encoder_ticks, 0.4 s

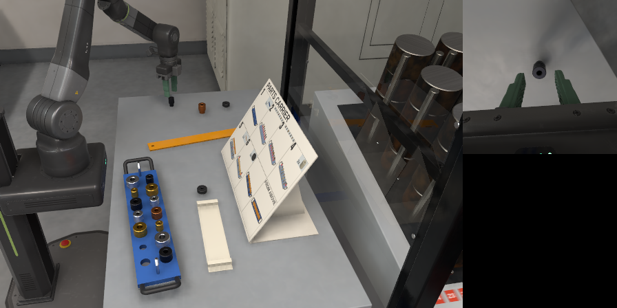R joints -51 39 88 0 54 86, 421 338 66, 0 -1 -100, 58 82 0, 43. Torso joints 416. Base. Camera 370 -1166 824, 16 80 -58, 98 -18 2
1471,2488,3046,2046,2661,3028,43,416,0,0,2048

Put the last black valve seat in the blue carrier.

1473,2485,3049,2047,2659,3027,43,416,0,0,2048
